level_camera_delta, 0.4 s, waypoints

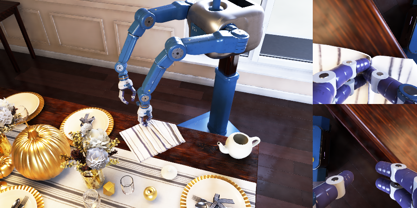R -202 1153 1280, 16 94 -31, -84 -4 -54, 28, tips 0 -23 146, 12 22 147, -12 22 146. L -94 1202 1120, -2 100 -1, 83 2 56, 0, tips 0 5 146, 12 -2 147, -12 -4 148. Camera 1220, -1 68 73, 100 2 0

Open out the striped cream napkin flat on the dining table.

R500500501499500500501t500500500i500500500m500500500 L501503500500500500501t500473483i500523487m500522487
